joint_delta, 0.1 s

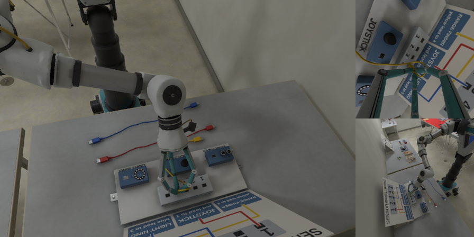R joints 80 11 -108 85 40 -70 99, 737 46 884, 61 -8 -79, 78 -10 61, 6, tips 0 -12 199, 7 4 198, -7 4 198. Torso joints 403. Camera 850 -62 1503, -46 28 -84, 39 92 9

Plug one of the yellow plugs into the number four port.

R497496488491497511507494t500512496i487493495m513493495 T499
